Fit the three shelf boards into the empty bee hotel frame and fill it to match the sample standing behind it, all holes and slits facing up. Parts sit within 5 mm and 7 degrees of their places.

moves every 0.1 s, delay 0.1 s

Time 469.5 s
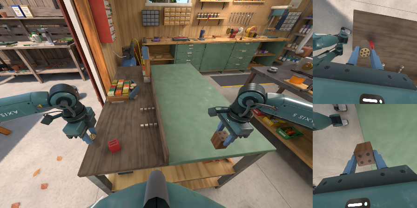C540 R569602315499600500491500600047e628549267 L432602314501600500495500600033e374541267 E500540

B481521584
L501500500500500501500 B482521583
B482521582
B482520578
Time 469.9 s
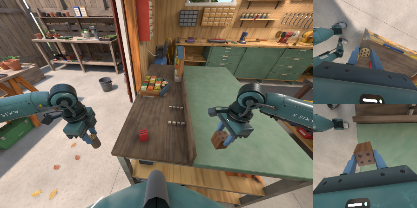C540 R569602315500600500491500600047e628549267 L432602314500600500495500600033e374541268 E500540

B483519574
B485518568
B486516563
B488514556
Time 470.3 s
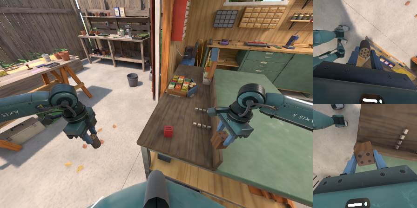C540 R569602315500600500491500600047e628549267 L432602314500600500495500600033e374541268 E500540

B490512548
B492510538
B494508529
B496505520
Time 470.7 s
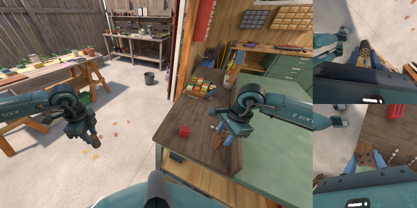C540 R569602315500600500491500600047e628549267 L432602314500600500495500600033e374541268 E500540

L500500500 B498503511
B501502506
B506503511
B513506523
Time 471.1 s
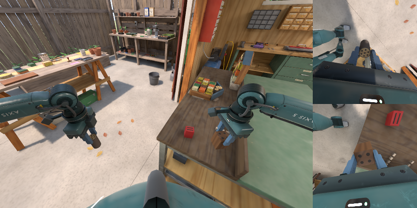C540 R569602315499600500491500600047e627549268 L432602314500600500495500600033e374541268 E500540

B520511537
R499500501500500499500 B526515547
R499500501 B531517556
B535520564
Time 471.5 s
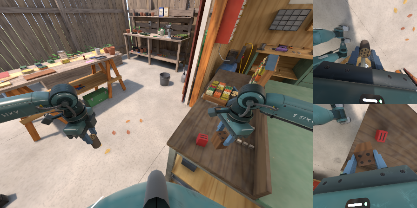C540 R569602315500600500491500600047e628549267 L432602314500600500495500600033e374541268 E500540

B538522572
B540524576
B542525579
B543525580
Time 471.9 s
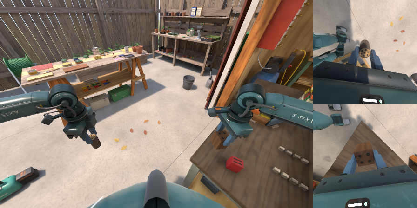C540 R569602315500600500491500600047e627549267 L432602314500600500495500600033e374541268 E500540

B543525580
B541524578
B539523573
B535520566
